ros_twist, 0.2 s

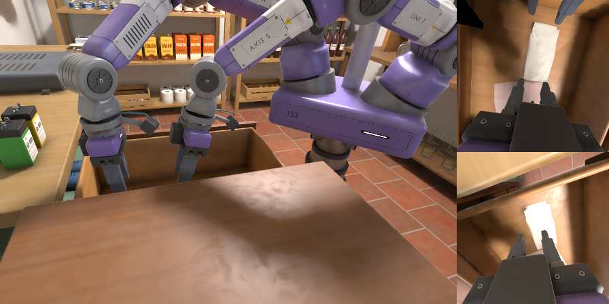R 541 -374 769, -4 5 -100, -79 -61 0, 34. L 446 -279 768, 18 -17 -97, -71 -71 0, 34. Camera 835 11 1137, -76 -35 -54, -45 89 6

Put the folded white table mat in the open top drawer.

right_twist: {linear: {x: -0.028, y: -0.030, z: 0.213}, angular: {x: -0.01, y: -0.01, z: 0.00}}
right_gripper: {position: 0.038}
left_twist: {linear: {x: -0.029, y: -0.028, z: 0.216}, angular: {x: 0.02, y: 0.05, z: 0.00}}
left_gripper: {position: 0.038}
